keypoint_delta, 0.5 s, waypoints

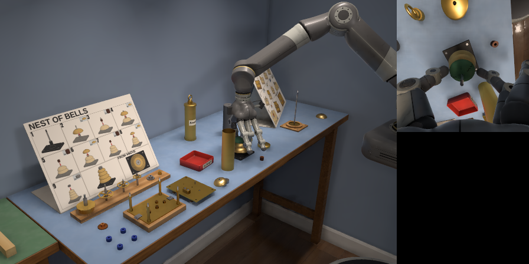R 174 636 1419, 0 100 0, 39 0 -92, 62, tips 0 -44 168, 30 125 157, 0 41 171, -30 125 157. Camera 701, 0 39 92, 100 0 0

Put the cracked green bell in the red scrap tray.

R500500500508500480491500520t500511490i500500500m500488490r500499500
